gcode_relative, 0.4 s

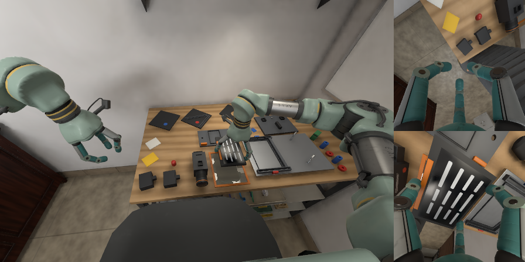R 474 -218 856, 0 -4 -100, -3 -100 4, 121, tips 0 -83 145, 53 32 147, -52 32 148. L 403 237 998, 0 -21 -98, 1 -98 21, 36, tips 0 26 147, 22 -13 146, -23 -13 147. Base. Head -6 46. Camera 106 -12 1366, 69 -7 -72, -10 -100 0

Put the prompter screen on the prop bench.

T1 G91 G1 X0.0 Y2.5 Z0.6 A-0.1 B0.0 C0.0 S106.1
T2 G91 G1 X0.0 Y3.2 Z-0.8 A-0.1 B0.0 C0.0 S36.6
M100 (base) 0.0 0.4 0.0
